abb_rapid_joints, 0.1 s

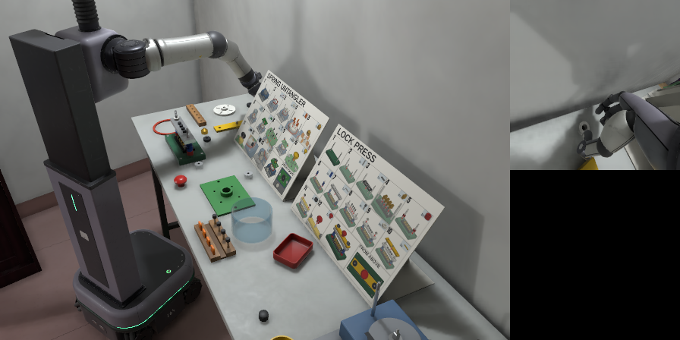R joints 93 23 32 58 87 59 -43, 597 -310 31, 15 0 -99, 0 -100 0, 21, tips 13 16 91, 13 63 92, 6 37 62, -8 34 55. Torso joints 811. Base. Camera -767 -1239 887, 66 49 -57, 59 -81 -2
MoveAbsJ [92.6,22.9,31.6,57.6,86.8,59.4,-42.6], vmax, fine, tool0;
g_MoveTo 21.1;
Set_thumb [13.2,16.0,90.7];
Set_index [13.5,62.8,91.7];
Set_middle [5.5,36.6,61.8];
Set_ring [-8.1,33.7,55.4];
Set_torso [811.3];
Set_base [0.0,0.0,0.0];

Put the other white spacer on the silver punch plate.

MoveAbsJ [89.8,22.1,31.8,54.7,86.8,58.3,-42.8], vmax, fine, tool0;
g_MoveTo 21.2;
Set_thumb [13.6,15.2,90.8];
Set_index [13.4,62.7,91.8];
Set_middle [5.6,36.4,61.5];
Set_ring [-8.1,34.2,54.9];
Set_base [0.0,0.1,0.0];
